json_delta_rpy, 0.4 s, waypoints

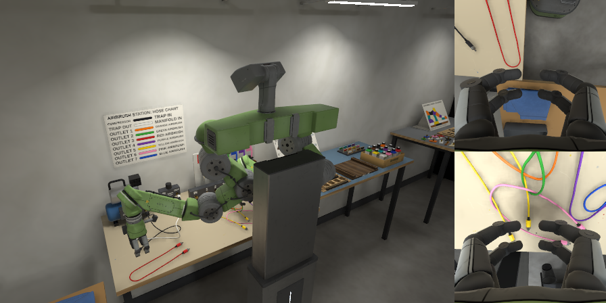R 366 -128 104, 0 0 -100, 8 -100 0, 25, tips 18 -21 131, 18 20 130, -18 21 130, -18 -21 131. L 183 496 195, 0 1 -100, -100 -7 0, 26, tips 18 21 131, 18 -21 131, -18 -21 130, -18 21 131. Base. Camera -752 576 982, 81 -43 -39, -48 -88 -3

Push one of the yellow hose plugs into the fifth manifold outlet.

{"right": {"position": {"x": -2.8, "y": 8.9, "z": -22.1}, "rotation": {"roll": -0.5, "pitch": 0.0, "yaw": 0.0}, "thumb": {"thumb_x": 0.0, "thumb_y": -0.5, "thumb_z": -0.4}, "index": {"index_x": 0.0, "index_y": -0.1, "index_z": 0.1}, "middle": {"middle_x": 0.0, "middle_y": 0.2, "middle_z": -0.2}, "ring": {"ring_x": 0.0, "ring_y": -0.6, "ring_z": 0.5}}, "left": {"position": {"x": -0.2, "y": 5.8, "z": -2.8}, "rotation": {"roll": -0.4, "pitch": 0.0, "yaw": 0.0}, "thumb": {"thumb_x": 0.0, "thumb_y": 0.8, "thumb_z": 0.4}, "index": {"index_x": 0.0, "index_y": -0.6, "index_z": 0.7}, "middle": {"middle_x": 0.0, "middle_y": -0.3, "middle_z": -0.1}, "ring": {"ring_x": 0.0, "ring_y": 0.1, "ring_z": -0.1}}, "base": {"forward": 0.0, "left": 0.1, "turn_left": 0.0}}
